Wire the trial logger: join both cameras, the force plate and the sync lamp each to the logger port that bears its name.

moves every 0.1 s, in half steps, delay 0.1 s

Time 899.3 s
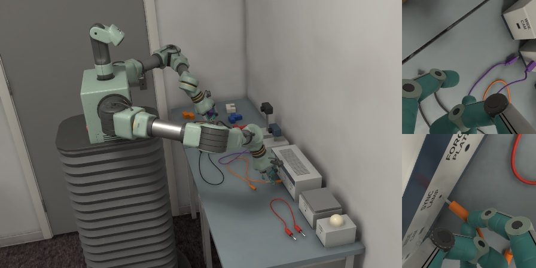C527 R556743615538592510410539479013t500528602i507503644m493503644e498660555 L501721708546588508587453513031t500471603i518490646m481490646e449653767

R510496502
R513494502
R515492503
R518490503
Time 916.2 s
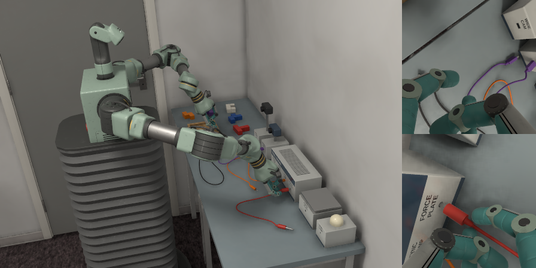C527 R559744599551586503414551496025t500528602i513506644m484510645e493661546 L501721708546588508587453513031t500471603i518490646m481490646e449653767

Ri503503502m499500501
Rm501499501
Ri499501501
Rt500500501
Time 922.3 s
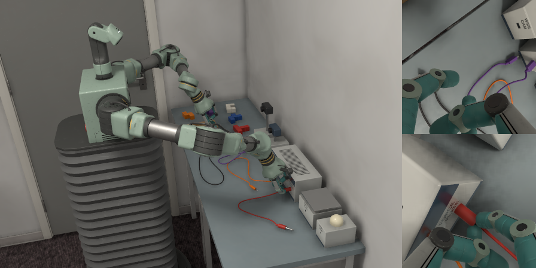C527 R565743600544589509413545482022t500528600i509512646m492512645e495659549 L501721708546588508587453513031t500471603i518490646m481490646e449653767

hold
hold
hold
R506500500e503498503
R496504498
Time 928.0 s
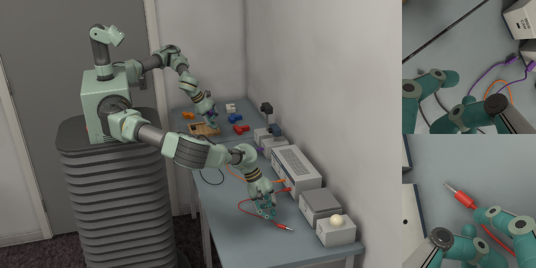C527 R548743560540588476425547546021t500528602i512507647m488507647e482657529 L501721708546588508587453513031t500471603i518490646m481490646e449653767

R511520491500502500500
R514536488
R515544487498502501500
R512538492t500500499
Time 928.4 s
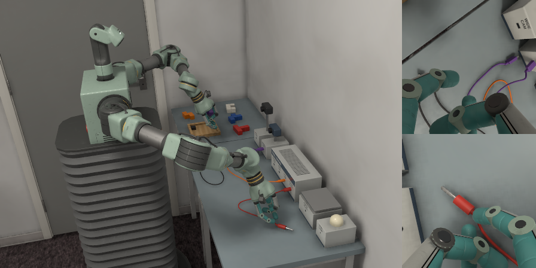C527 R550747559540588475425547547021t500528602i512507647m488507647e483659530 L501721708546588508587453513031t500471603i518490646m481490646e449653767

R505526496t500500498
R500512500
hold
Rt500500501m499501501
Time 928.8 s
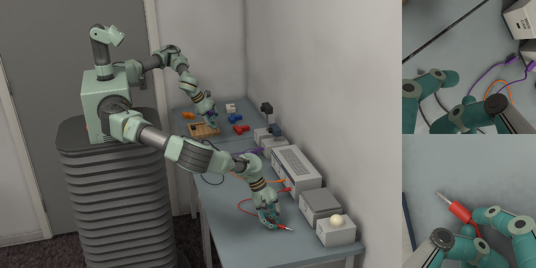C527 R551752558539588475425547547020t500528600i512506646m489506646e484662532 L501721708546588508587453513031t500471603i518490646m481490646e449653767

R497500500i501502501m499502501
Rt500500502m499503501
Ri501503502m498504502
Ri485493492m515493492
hold
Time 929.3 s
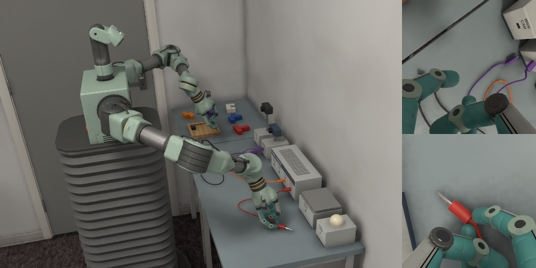C527 R551752558539588475425547547020t500528602i512506646m489506646e484662532 L501721708546588508587453513031t500471603i518490646m481490646e449653767

Rt500500498i487494493
Ri488499495m511498495
Ri488501495
hold
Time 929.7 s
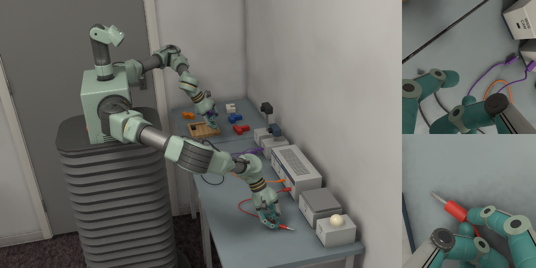C527 R551752558539588475425547547015t500528601i509502645m492502645e484662532 L501721707546588508587453513031t500471603i518490646m481490646e449653767

hold
hold
hold
hold
hold
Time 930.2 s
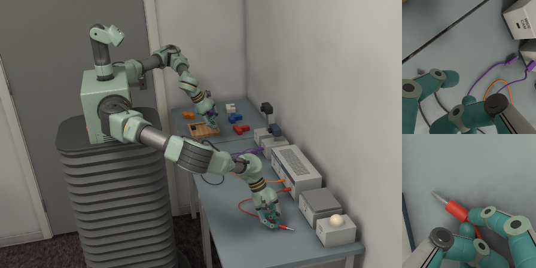C527 R551752558539588475425547547015t500528600i509502645m492503645e484662532 L501721708546588508587453513031t500471603i518490646m481490646e449653767

hold
hold
hold
R498482501
R498468501500496500500
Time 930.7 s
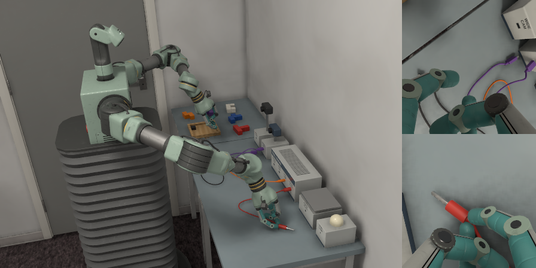C527 R551752558539588475425547547015t500528600i509502645m492503645e484662532 L501721708546588508587453513031t500471603i518490646m481490646e449653767

R498452504502484499500
R500446506502468499500
R502452506500450500500e474474470
R506462508500436500500e477474473
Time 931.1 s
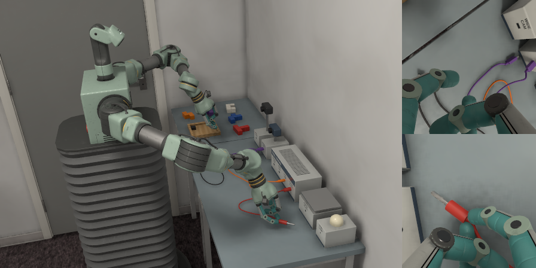C527 R552745558542588480420547538015t500528600i509502645m492503645e480658527 L501721708546588508587453513031t500471603i518490646m481490646e449653767

R508472509500428500500e474482472
R509480511500428500500e478488477
R518488511502440499500
R526496512502454499500
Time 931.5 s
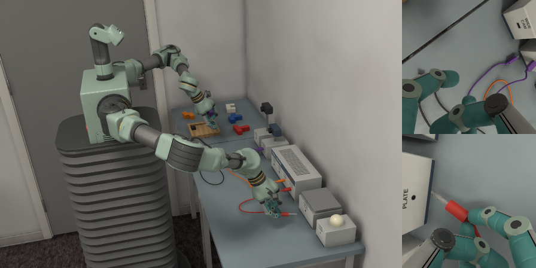C527 R553741560546589496412546507015t500528600i509502645m492503645e477655524 L501721707546588508587453513031t500471603i518490646m481490646e449653767

R528504511500472500500
R523506509500486500500
R514504507500494500500
hold
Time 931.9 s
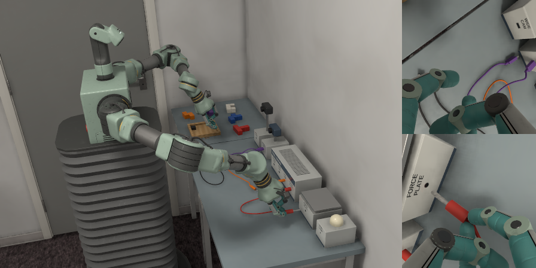C527 R558741562546589506412546489015t500528600i509502645m492502645e478656525 L501721707546588508587453513031t500471603i518490646m481490646e449653767

hold
hold
hold
hold
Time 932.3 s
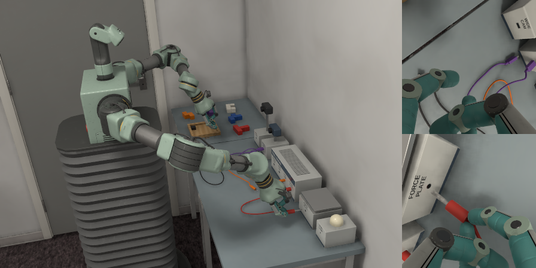C527 R559742562546589507412547488015t500528601i509503645m492502645e479656525 L501721707546588508587453513031t500471603i518490646m481490646e449653767

R501502502500498500500
R506504500498496501500
R510506502
R510506502498496504500
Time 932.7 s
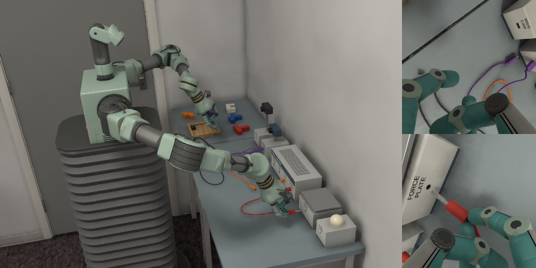C527 R560743562545589507412546486015t500528600i509503645m492502645e480657526 L501721707546588508587453513031t500471603i518490646m481490646e449653767

R508504503
R508500503
R505498503
R507496502
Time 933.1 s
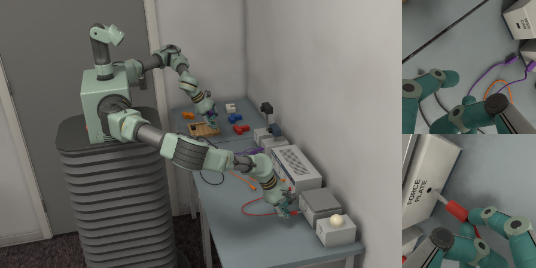C527 R562744563544590507412544485015t500528600i509503645m492502645e481657528 L501721708546588508587453513031t500471603i518490646m481490646e449653767

R507496502
R508496503
R507496505
R508496503
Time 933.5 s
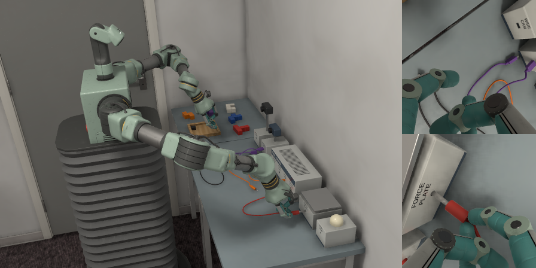C527 R563744563544590507412544485015t500528600i509503645m492502645e482657529 L501721707546588508587453513031t500471603i518490646m481490646e449653767

R511494504
R511492504
R508492503
hold
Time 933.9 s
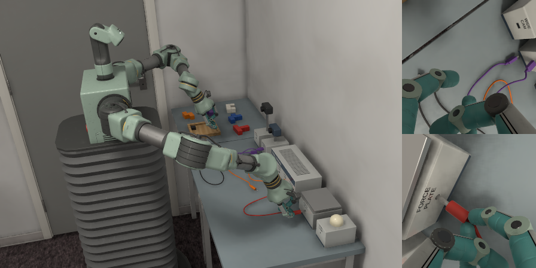C527 R565744563544590507412544485015t500528600i509503645m492503645e483658530 L501721707546588508587453513031t500471603i518490646m481490646e449653767

hold
hold
hold
R507494505
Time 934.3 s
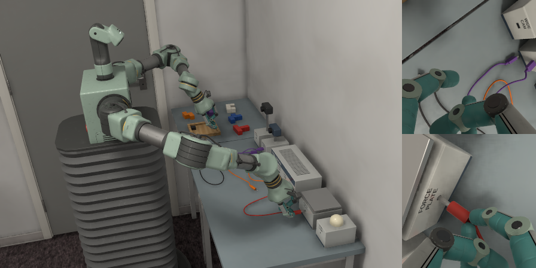C527 R565743563544590507412544485016t500528601i509504646m492504646e484657531 L501721707546588508587453513031t500471603i518490646m481490646e449653767

R512492505
R518492506
R521492506
R521494506
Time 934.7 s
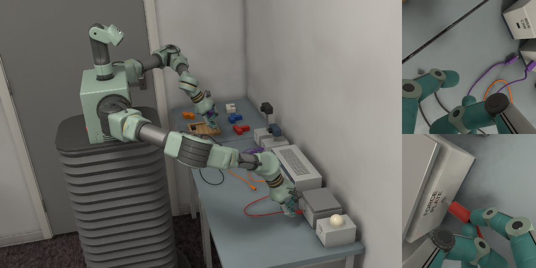C527 R567743564543590507411544485017t500528600i509506646m492506646e484658532 L501721707546588508587453513031t500471603i518490646m481490646e449653767

R522494507i489496494m511494494
R525494508t500500501m511492493
R526494506i490493494m511490493
R528494508t500500502
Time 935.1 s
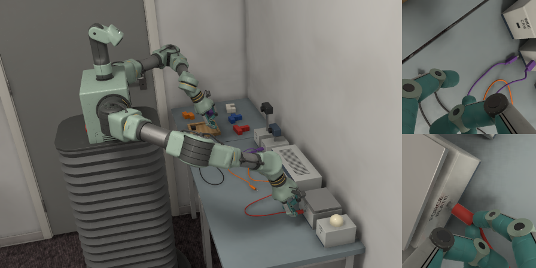C527 R569743564543590507411543486021t500528601i508510646m491511647e487658535 L501721707546588508587453513031t500471603i518490646m481490646e449653767

R531494508
R528494508
hold
R514492504
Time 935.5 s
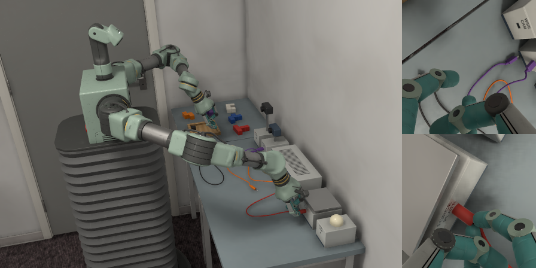C527 R572743565542590507411543485020t500528603i508510646m491511647e488659537 L501721708546588508587453513031t500471603i518490646m481490646e449653767

hold
hold
hold
R501498502
R492502499
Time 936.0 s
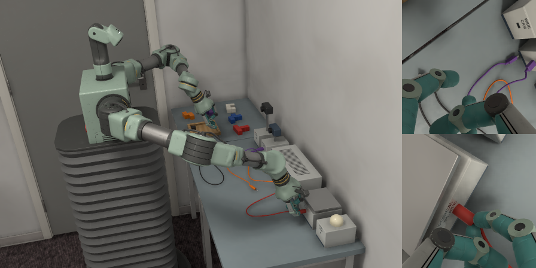C527 R572743565542590507411543485021t500528602i508510646m491511647e488659537 L501721708546588508587453513031t500471603i518490646m481490646e449653767

R485504497
R482502497
R486500499
Rt500500498i490498495m511496494
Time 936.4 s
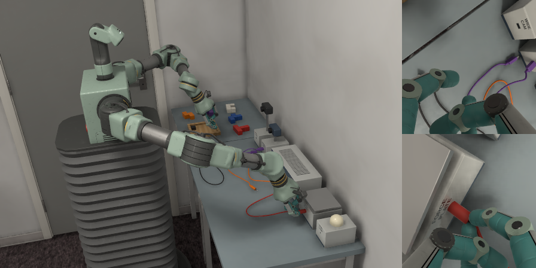C527 R570744565544590507411544485015t500528603i508503645m491504646e486659535 L501721708546588508587453513031t500471603i518490646m481490646e449653767

Ri490500496
Ri490501496
Rm510499495
hold
